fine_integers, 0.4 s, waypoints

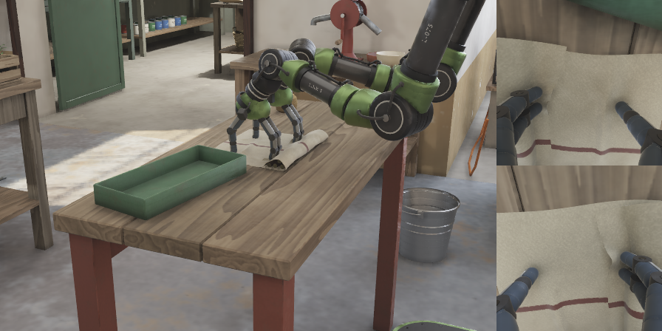R 578 -73 16, -1 0 -100, -100 0 1, 106, tips 0 -63 145, 12 61 147, -12 60 147. L 577 78 16, -1 0 -100, 100 0 -1, 96, tips 0 57 146, 12 -56 147, -12 -56 147. Base. Camera -87 1468 511, 42 -85 -33, -90 -44 -1
57820,-7254,1576,22179,-22098,-147,10645,0,-6322,14550,1151,6110,14695,-1151,5956,14673,57689,7839,1640,-22126,-22154,128,9581,0,5687,14601,1152,-5569,14703,-1152,-5639,14701,0,0,0

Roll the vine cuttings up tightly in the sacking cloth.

57784,-7264,1239,22126,-22060,-230,7181,0,-4405,14644,1152,4611,14811,-1151,4430,14791,57612,7888,1252,-22073,-22117,225,8908,0,5373,14612,1152,-5304,14708,-1151,-5310,14718,-3,10,2
